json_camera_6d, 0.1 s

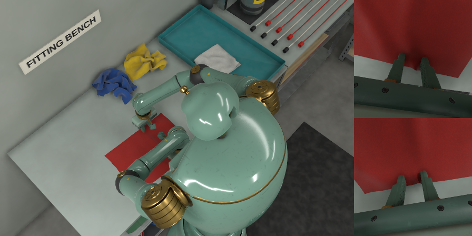R -146 43 1764, 1 51 86, -72 60 -35, 29. L 0 178 1688, -3 48 88, 72 -60 35, 30. Base. Camera 2330, 1 -49 -87
{"right": {"position": [-0.146, 0.043, 1.764], "rotation": [0.695, 0.612, -0.377, -0.719, 0.602, -0.348], "gripper": 0.029}, "left": {"position": [0.000, 0.178, 1.688], "rotation": [-0.695, -0.640, 0.326, 0.718, -0.603, 0.348], "gripper": 0.030}, "base": [0.000, 0.000, 0.000]}

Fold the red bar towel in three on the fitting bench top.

{"right": {"position": [-0.146, 0.046, 1.764], "rotation": [0.693, 0.611, -0.383, -0.721, 0.599, -0.349], "gripper": 0.028}, "left": {"position": [-0.001, 0.180, 1.690], "rotation": [-0.695, -0.640, 0.327, 0.718, -0.601, 0.351], "gripper": 0.030}, "base": [0.000, 0.000, 0.000]}
